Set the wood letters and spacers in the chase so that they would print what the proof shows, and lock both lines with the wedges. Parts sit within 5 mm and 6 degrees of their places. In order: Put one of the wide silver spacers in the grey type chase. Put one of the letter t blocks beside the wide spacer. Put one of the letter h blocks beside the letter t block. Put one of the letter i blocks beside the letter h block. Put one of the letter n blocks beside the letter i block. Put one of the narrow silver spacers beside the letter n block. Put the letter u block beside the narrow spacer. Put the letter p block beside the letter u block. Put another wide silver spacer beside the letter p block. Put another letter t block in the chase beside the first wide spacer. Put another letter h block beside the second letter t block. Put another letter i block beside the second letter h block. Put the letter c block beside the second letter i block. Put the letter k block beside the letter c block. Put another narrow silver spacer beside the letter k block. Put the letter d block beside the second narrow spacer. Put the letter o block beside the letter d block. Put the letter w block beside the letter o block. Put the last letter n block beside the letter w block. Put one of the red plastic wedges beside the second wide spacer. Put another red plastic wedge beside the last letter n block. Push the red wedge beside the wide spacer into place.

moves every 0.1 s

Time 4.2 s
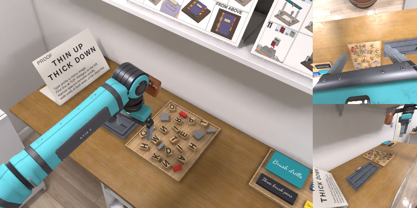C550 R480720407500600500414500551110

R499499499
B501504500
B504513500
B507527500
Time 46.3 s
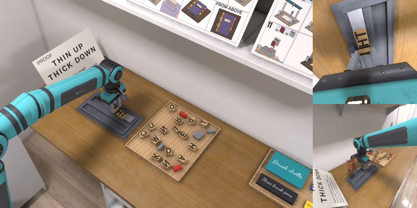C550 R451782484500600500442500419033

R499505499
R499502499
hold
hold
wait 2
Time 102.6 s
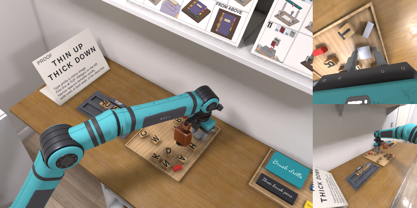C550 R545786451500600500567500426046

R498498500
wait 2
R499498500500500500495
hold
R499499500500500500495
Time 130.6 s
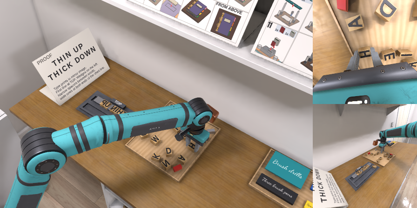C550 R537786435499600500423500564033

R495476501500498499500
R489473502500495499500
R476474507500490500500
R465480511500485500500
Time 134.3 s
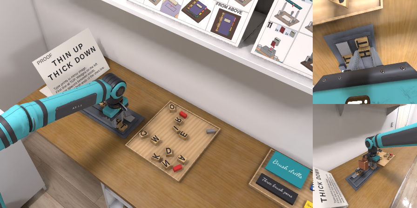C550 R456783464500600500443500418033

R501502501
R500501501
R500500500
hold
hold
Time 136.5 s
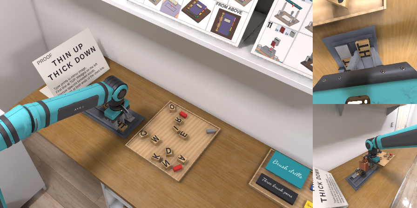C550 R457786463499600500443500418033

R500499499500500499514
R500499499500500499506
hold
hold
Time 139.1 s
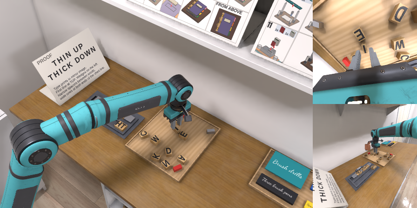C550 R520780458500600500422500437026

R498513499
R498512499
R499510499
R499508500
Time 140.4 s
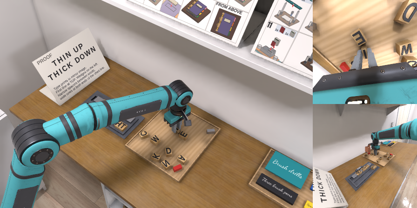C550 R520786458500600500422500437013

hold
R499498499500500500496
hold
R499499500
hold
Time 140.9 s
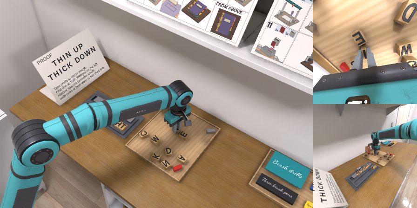C550 R520786458500600500422500437013

hold
R499492500
R498484499
R494476500500502500500
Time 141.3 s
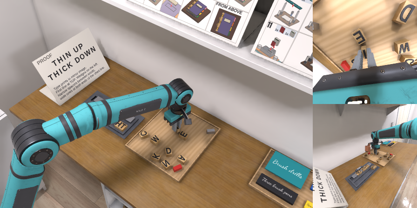C550 R520783458500600500422500437013

R488473501500505500500
R474475504500510500500
R461479506500516500500
R454485508500519500500
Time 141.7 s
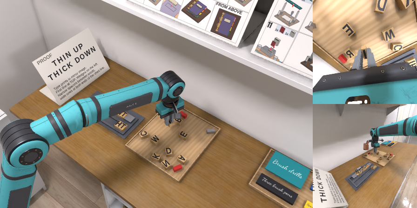C550 R510774459500600500413500450013

R456492507500520500500
R461497506500520500500
R464498505500520500500
R466499505500520500500
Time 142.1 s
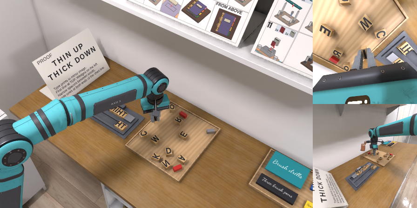C550 R495774462500600500403500475013

R468499505500520500500
R470499504501520500500
R471498505501520500500
R471498504500520500500
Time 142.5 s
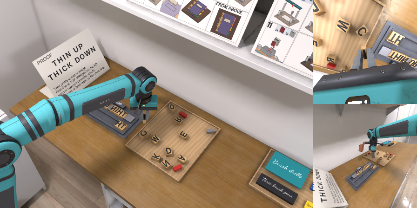C550 R484774463500600500400500502013

R470498504500520500500
R468498504500520500500
R466498505501520500500
R463498506500520500500
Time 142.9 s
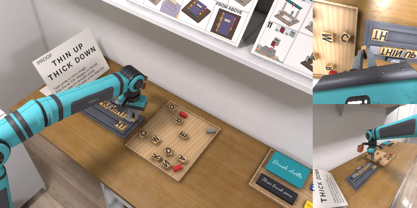C550 R472773465500600500404500529013

R460500507500520500500
R455503507500520500500
R453507506500518500500
R458512505500514501500
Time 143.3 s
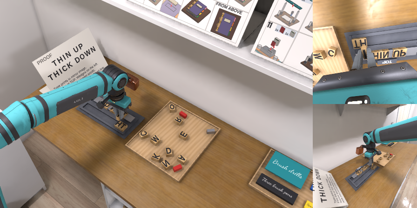C550 R456776467501600500415501552013

R468516504501510501500
R482517503501506501500
R492514501
R498510500
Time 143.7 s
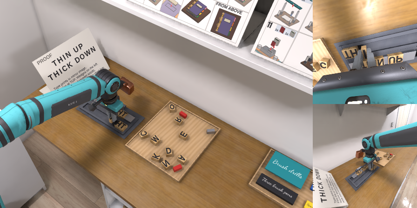C550 R449782468499600500419499558013

R499505499
R499501499500500499500
hold
hold
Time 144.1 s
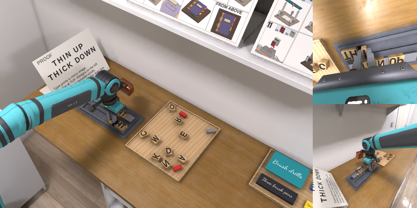C550 R449783468500600500419500558013

hold
R500500500
hold
R500501500
hold
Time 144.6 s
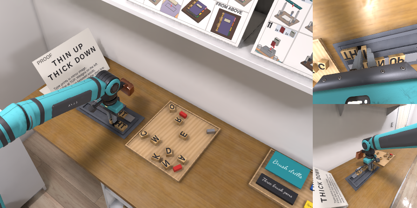C550 R449783469500600500419500558013

hold
hold
R499500499
R499501499
R499502499
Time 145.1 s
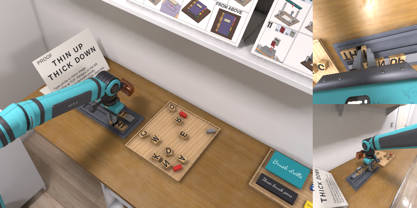C550 R449784468500600500419500558013

R499502499
R499503500
R499503500
R499503500
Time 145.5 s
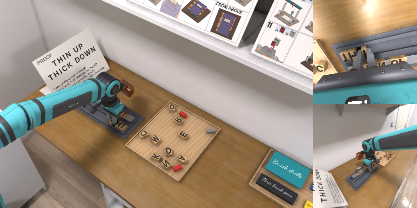C550 R449786468500600500419500558013

hold
hold
R500499500
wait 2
R499499499500500500515
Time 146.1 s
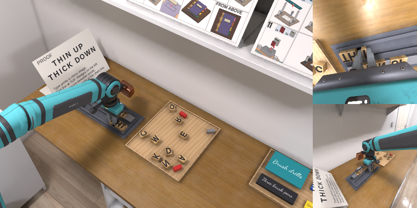C550 R449786469500600500418500558013

R499499499500500500506
hold
R500499499
hold
hold
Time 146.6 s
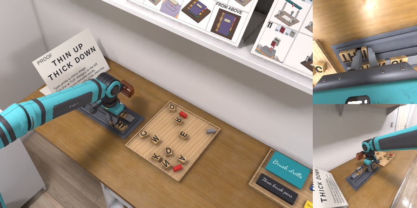C550 R449786468500600500418500558019

R500492500
R500485500500501500506
R502478498500503500500
R504477496500507500514
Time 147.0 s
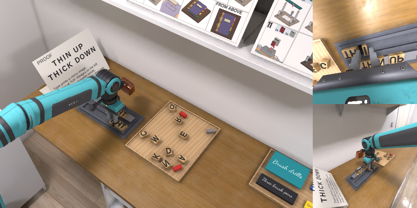C550 R450781468500600500420500560035

R509480494500512500500
R513485493500517500509
R515490492500520500500
R514492492500521500500
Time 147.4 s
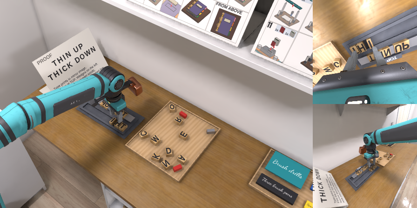C550 R455776466500600500436500576045

R513494491500521500500
R512496492500520499500
R511498493500520499500
R510499493500520500500
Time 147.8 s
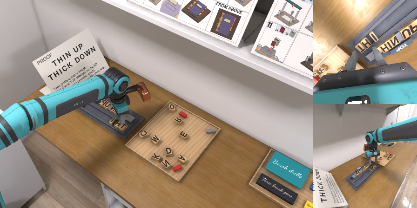C550 R460775463500600500459500591045

R509499494500521500500
R509498494499521500500
R508498494499520500500
R508498494500520500500
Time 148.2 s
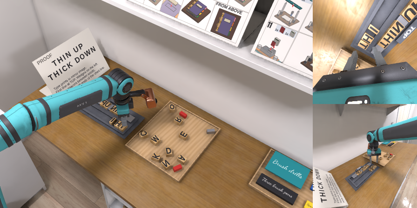C550 R464775461499600500485500599045

R508499495500520499500
R508499496500520499500
R508499496500520500500
R508499495500521500500
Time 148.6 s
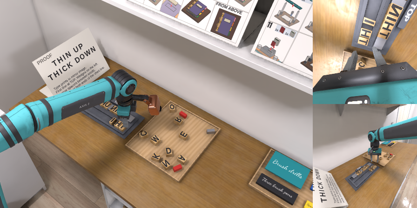C550 R467775460500600500512500599045

R508499494500521500500
R508498494500520500500
R509498494500520500500
R509498495499520500500
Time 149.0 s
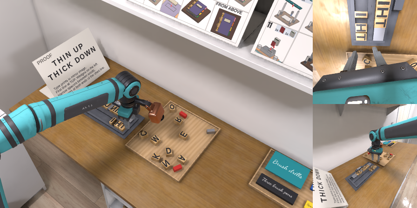C550 R471774457500600500539500592045

R509499495499520500500
R509499494500520500500
R510499493500521499500
R511499493500521499500
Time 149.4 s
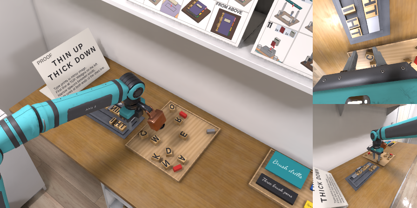C550 R475775455500600500563500578045

R513499493500520500500
R514500492500520500500
R515502491500520500500
R515504491500520500500
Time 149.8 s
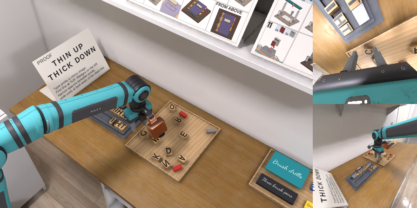C550 R481775452500600500581500558045

R514507492500518500500
R512509492499514500500
R507512494499508500500
R502514497
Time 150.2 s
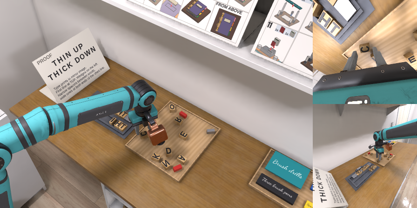C550 R485780450499600500590501544045

R498515500
R498514500500500499500
R499511500
R499507500
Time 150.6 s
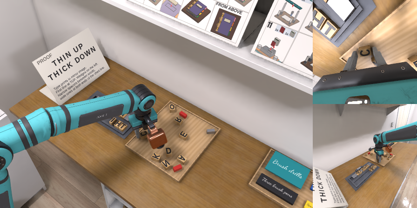C550 R485785450500600500590500544045

R499503500
hold
hold
R499499500500500500495
hold
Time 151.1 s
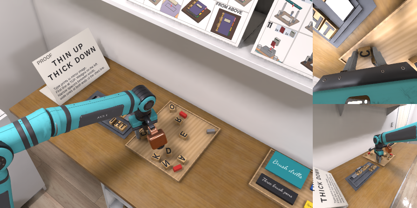C550 R485786450500600500590500544042

R499499500500500500495
hold
R498498499500500500495
hold
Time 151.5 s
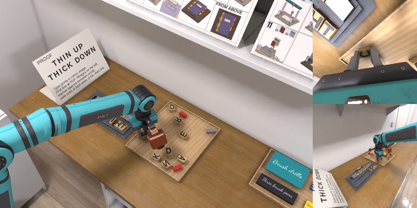C550 R485786450500600500590500544034

R499499500500500500495
R499499500
hold
hold
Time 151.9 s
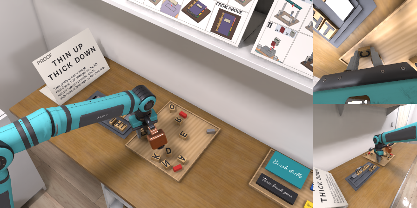C550 R485786450500600500590500544033

hold
R499492500
R499485500
R496476501500499500500
R491472505500497500500
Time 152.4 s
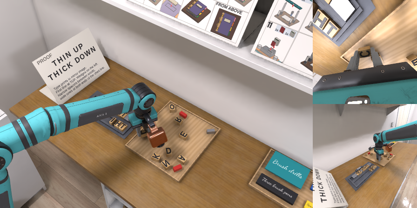C550 R485782450500600500590501544033

R478474513500493500500
R465480520500489500500
R457488524501485500500
R454495525501482500500
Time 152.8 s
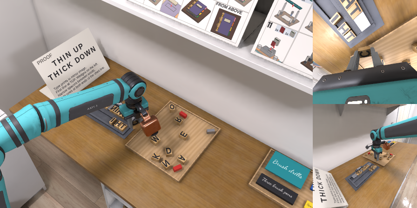C550 R474774457500600499583500556033

R453500524501481500500
R453500524500480500500
R453502524500482500500
R454505524500485501500
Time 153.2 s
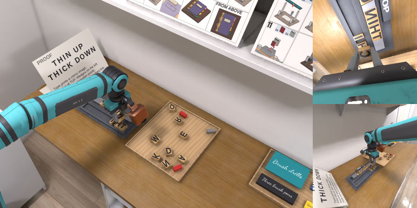C550 R456774466501600499567500575033

R462511520501489501500
R473517514501493501500
R486518507
R494514502
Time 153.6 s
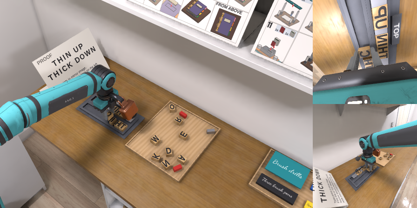C550 R445780472500600500558500582033

R499509499500500500500
R500505499
hold
hold
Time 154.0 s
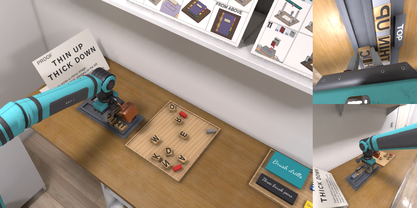C550 R445783472500600500558500582033

hold
R500499499
hold
R500500500
R500500500
hold
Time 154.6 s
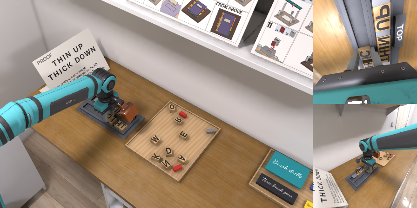C550 R445784472500600500558500582033

hold
R499499499
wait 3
R499499499
R499500499
hold
R499501500
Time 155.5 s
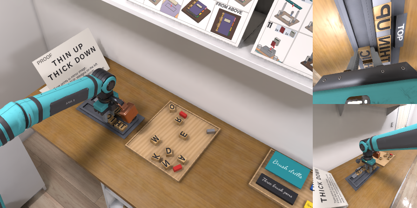C550 R445784472500600500558500582033

R500501499
R500502499
R501502499
R501502499
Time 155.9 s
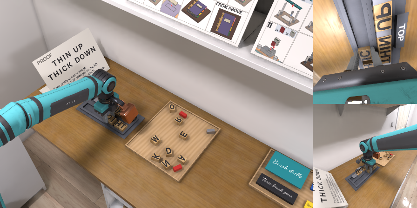C550 R445785472500600500558500582033

R501501498
R502500497
R503499497
R504499496
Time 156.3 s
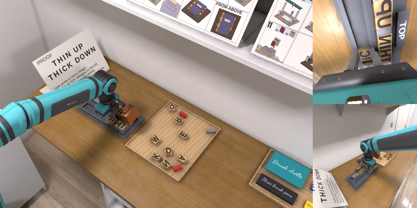C550 R446786471500600500558500582033

R505499496
R505499496
R504498497
R503498497
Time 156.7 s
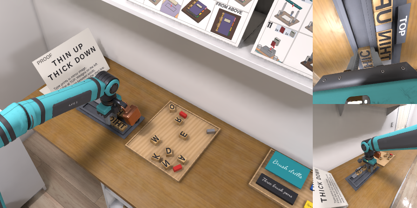C550 R448786470499600500558501582033

R502498497
R502499498
R501499498
hold
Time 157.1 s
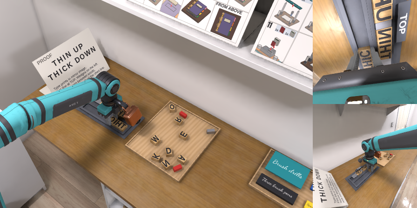C550 R449786469500600500558500582033

R500499499
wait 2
R500500499
R500500499500500500514
R499500500500500500506
hold
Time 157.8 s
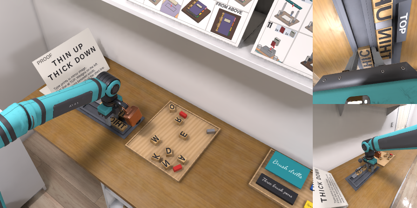C550 R449786469499600500558501582039

R499499500
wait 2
R499492499
R499485498500501499505
R503478495500503499500
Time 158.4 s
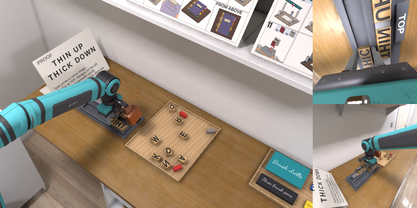C550 R449784469500600500558500581044

R510476490500506500500
R520478482500512500500
R527483475500517500500
R528489472500520500500
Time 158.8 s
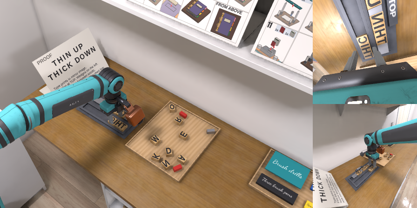C550 R456776463500600500569500572044

R526494472500521500500
R524498474500521500500
R522499476500521500500
R521499479499521500500
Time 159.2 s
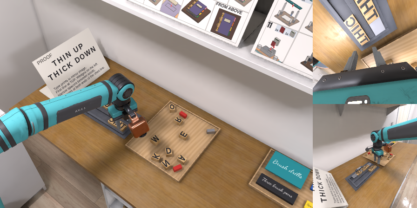C550 R466775453499600500586500550044

R519498481499521500500
R518498482499521499500
R517498482500520499500
R517498482500520499500
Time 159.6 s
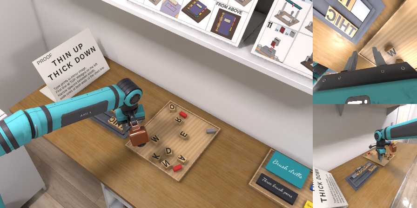C550 R473775447500600500597500525044

R518499481500521500500
R520499480500521500500
R522499479500521500500
R523498477500521500500
